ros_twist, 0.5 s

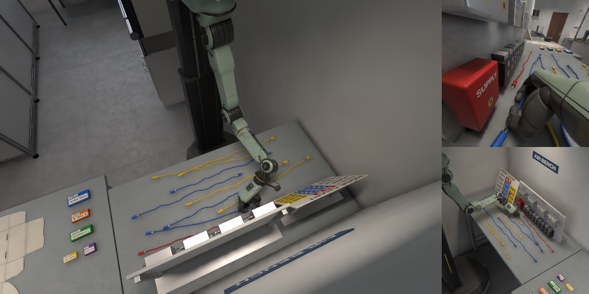R 663 -168 861, 48 -18 -86, -21 -97 8, 4, tips 25 40 128, 24 73 131, 8 52 90, -13 49 80. Base. Camera 796 -404 1968, -42 24 -87, 51 86 -1

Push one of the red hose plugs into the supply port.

twist: {linear: {x: -0.058, y: 0.008, z: 0.045}, angular: {x: 0.00, y: 0.01, z: -0.13}}
gripper: {position: 0.005}
thumb: {thumb_x: -0.005, thumb_y: 0.000, thumb_z: 0.000}
index: {index_x: 0.000, index_y: 0.000, index_z: 0.000}
middle: {middle_x: 0.000, middle_y: 0.000, middle_z: 0.000}
ring: {ring_x: 0.000, ring_y: 0.000, ring_z: 0.000}
cmd_vel: {linear: {x: 0.000, y: 0.000}, angular: {z: 0.000}}
